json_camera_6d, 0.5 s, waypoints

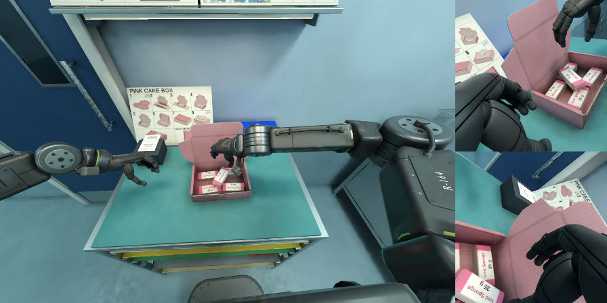R -18 31 545, -4 54 84, -82 -50 28, 52, tips 12 7 104, 18 71 106, 3 72 105, -11 72 103, -23 74 92. L -246 79 477, 41 75 53, -44 67 -60, 40, tips 13 -16 104, 17 -67 105, 4 -70 105, -10 -68 102, -23 -70 92. Base. Head -5 46. Camera 1450, 0 -69 -72
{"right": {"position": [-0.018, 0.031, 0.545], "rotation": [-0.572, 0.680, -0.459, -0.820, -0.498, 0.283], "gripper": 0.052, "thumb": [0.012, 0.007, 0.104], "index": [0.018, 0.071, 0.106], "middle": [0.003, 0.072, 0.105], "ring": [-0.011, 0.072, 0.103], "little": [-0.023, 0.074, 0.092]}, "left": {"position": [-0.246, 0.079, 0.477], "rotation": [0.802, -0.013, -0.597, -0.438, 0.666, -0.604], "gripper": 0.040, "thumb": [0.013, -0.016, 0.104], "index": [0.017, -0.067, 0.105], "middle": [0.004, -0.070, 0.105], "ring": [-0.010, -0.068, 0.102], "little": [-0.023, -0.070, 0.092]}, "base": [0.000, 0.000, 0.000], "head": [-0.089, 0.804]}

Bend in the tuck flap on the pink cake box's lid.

{"right": {"position": [0.024, -0.049, 0.484], "rotation": [-0.751, 0.085, -0.655, -0.485, -0.744, 0.460], "gripper": 0.038, "thumb": [0.013, 0.018, 0.104], "index": [0.018, 0.065, 0.105], "middle": [0.003, 0.065, 0.105], "ring": [-0.011, 0.064, 0.103], "little": [-0.023, 0.066, 0.092]}, "left": {"position": [-0.213, -0.029, 0.554], "rotation": [0.680, -0.490, -0.545, -0.029, 0.725, -0.688], "gripper": 0.012, "thumb": [0.014, -0.028, 0.101], "index": [0.017, -0.058, 0.104], "middle": [0.004, -0.063, 0.104], "ring": [-0.010, -0.064, 0.102], "little": [-0.023, -0.066, 0.092]}, "base": [0.000, 0.000, 0.000], "head": [-0.092, 0.803]}
